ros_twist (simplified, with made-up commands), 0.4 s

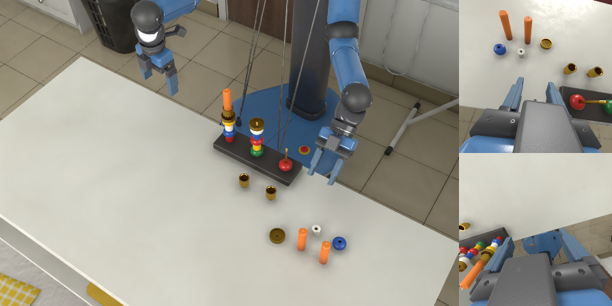R 638 2 206, 0 0 -100, 0 -100 0, 94. L 531 487 82, 70 9 -71, 13 -99 0, 48. Camera 1276 889 1217, -44 -44 -78, -67 74 -4

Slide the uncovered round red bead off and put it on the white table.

right_twist: {linear: {x: 0.000, y: 0.000, z: 0.000}, angular: {x: 0.00, y: 0.00, z: 0.00}}
right_gripper: {position: 0.094}
left_twist: {linear: {x: -0.083, y: -0.157, z: 0.000}, angular: {x: 0.00, y: 0.00, z: 0.01}}
left_gripper: {position: 0.056}
